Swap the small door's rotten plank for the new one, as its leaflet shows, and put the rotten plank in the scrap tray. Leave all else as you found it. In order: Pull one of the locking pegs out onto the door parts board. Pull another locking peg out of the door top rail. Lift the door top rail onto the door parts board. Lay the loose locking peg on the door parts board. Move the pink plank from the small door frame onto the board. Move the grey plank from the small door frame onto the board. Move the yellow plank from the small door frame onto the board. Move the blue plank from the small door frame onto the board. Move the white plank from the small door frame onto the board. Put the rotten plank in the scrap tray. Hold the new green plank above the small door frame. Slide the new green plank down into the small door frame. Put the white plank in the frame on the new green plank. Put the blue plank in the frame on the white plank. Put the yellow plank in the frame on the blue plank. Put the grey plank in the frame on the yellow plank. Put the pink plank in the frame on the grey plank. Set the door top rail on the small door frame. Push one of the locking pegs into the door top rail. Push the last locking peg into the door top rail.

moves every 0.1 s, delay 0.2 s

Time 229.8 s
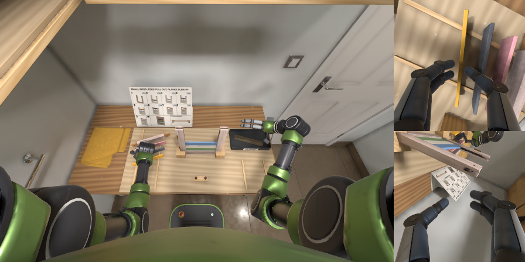C560 R562675361412535531456417466040t500471645i512528646m488527646e564654261 L421743337483598486466507594018t500518646i512483647m488483646e446656248 E500560

L498511499t500495500i500505500m500504500
L499505499t500499500i500501500m500501500
Lt500494497i500505498m500505498
Lt500498500i500502500m500503500
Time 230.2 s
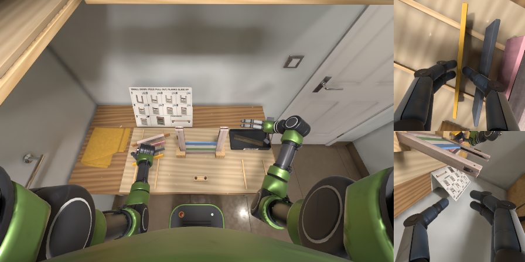C560 R562675360412535531456417466040t500471645i512528646m488527646e565654261 L420748337483598486466507594009t500513645i512488647m488487646e446656250 E500560

Lt500494498i500505498m500504499
L500499499500500501500t500487495i500510496m500509497
Lt500482491i500514494m500513494
Lt500485493i500513495m500512495
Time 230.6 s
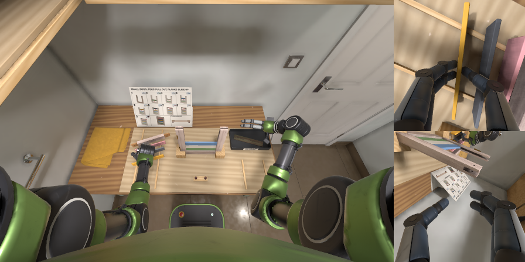C560 R562675361412535531456417466040t500471645i512528646m488527646e564654261 L420748337483598486466507594003t500510644i512490646m488489646e446656250 E500560

L500498499t500487494i500512495m500511495
L500492499t500488495i500511496m500510496
L500484498t500489495
L501468498t500490495i500510496m500509496
